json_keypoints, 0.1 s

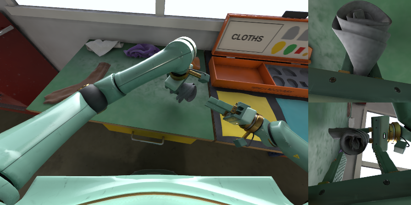R 397 -213 925, 58 81 -3, -32 26 91, 56. L 491 -107 894, 22 -18 -96, -73 62 -28, 18. Base. Head 0 57. Camera 169 0 1280, 54 0 -84, 0 -100 0
{"right": {"points": [326.9, -310.3, 928.4, 408.9, -222.5, 890.7, 384.5, -202.9, 960.0]}, "left": {"points": [464.7, -86.2, 1009.3, 477.0, -95.6, 888.8, 504.6, -118.9, 899.3]}, "base": [0.0, 0.0, 0.000], "head": [0.001, 0.999]}

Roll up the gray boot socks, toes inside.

{"right": {"points": [315.8, -327.5, 930.1, 399.6, -240.9, 888.7, 371.6, -218.9, 966.5]}, "left": {"points": [475.7, -99.4, 1009.3, 488.2, -109.3, 889.3, 510.0, -131.4, 897.7]}, "base": [0.0, -0.1, 0.000], "head": [0.004, 0.997]}
